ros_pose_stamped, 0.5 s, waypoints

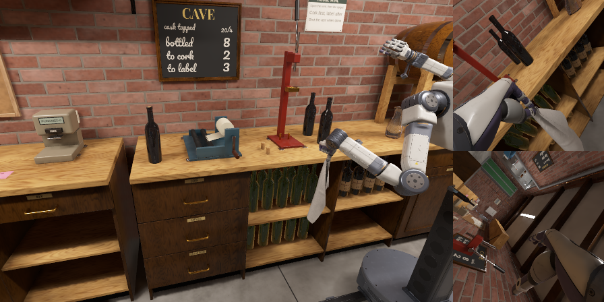R 463 93 1476, 64 73 26, -77 62 16, 96, tips 15 -12 123, 21 106 124, 4 106 125, -13 107 122, -28 104 102. L 271 466 948, 24 -11 -97, -87 41 -26, 0, tips 14 -38 126, 17 -52 126, 6 -45 63, -10 -43 56, -22 -42 51. Base. Camera -735 1271 1480, 89 -23 -39, -24 -97 1
right_pose: {position: {x: 0.4629, y: 0.0929, z: 1.4762}, orientation: {x: -0.204, y: 0.574, z: 0.388, w: 0.692}}
right_gripper: {position: 0.0960}
right_thumb: {thumb_x: 0.0150, thumb_y: -0.0121, thumb_z: 0.1231}
right_index: {index_x: 0.0211, index_y: 0.1057, index_z: 0.1242}
right_middle: {middle_x: 0.0039, middle_y: 0.1064, middle_z: 0.1253}
right_ring: {ring_x: -0.0126, ring_y: 0.1067, ring_z: 0.1216}
right_little: {little_x: -0.0281, little_y: 0.1044, little_z: 0.1022}
left_pose: {position: {x: 0.2706, y: 0.4662, z: 0.9484}, orientation: {x: -0.531, y: 0.837, z: -0.112, w: 0.070}}
left_gripper: {position: 0.0000}
left_thumb: {thumb_x: 0.0145, thumb_y: -0.0375, thumb_z: 0.1255}
left_index: {index_x: 0.0170, index_y: -0.0515, index_z: 0.1257}
left_middle: {middle_x: 0.0062, middle_y: -0.0448, middle_z: 0.0631}
left_ring: {ring_x: -0.0101, ring_y: -0.0429, ring_z: 0.0558}
left_little: {little_x: -0.0219, little_y: -0.0421, little_z: 0.0508}
base: {forward: 0.0000, left: 0.0000, turn_left: 0.000}

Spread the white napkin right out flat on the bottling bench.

right_pose: {position: {x: 0.5737, y: 0.0070, z: 1.3286}, orientation: {x: 0.287, y: 0.824, z: 0.435, w: 0.223}}
right_thumb: {thumb_x: 0.0149, thumb_y: -0.0120, thumb_z: 0.1231}
right_index: {index_x: 0.0211, index_y: 0.1056, index_z: 0.1243}
right_little: {little_x: -0.0281, little_y: 0.1043, little_z: 0.1022}
left_pose: {position: {x: 0.2706, y: 0.4663, z: 0.9482}, orientation: {x: -0.531, y: 0.837, z: -0.111, w: 0.070}}
left_thumb: {thumb_x: 0.0156, thumb_y: -0.0529, thumb_z: 0.1207}
left_index: {index_x: 0.0187, index_y: -0.0395, index_z: 0.1216}
left_middle: {middle_x: 0.0063, middle_y: -0.0443, middle_z: 0.0634}
left_ring: {ring_x: -0.0100, ring_y: -0.0425, ring_z: 0.0559}
left_little: {little_x: -0.0216, little_y: -0.0421, little_z: 0.0508}
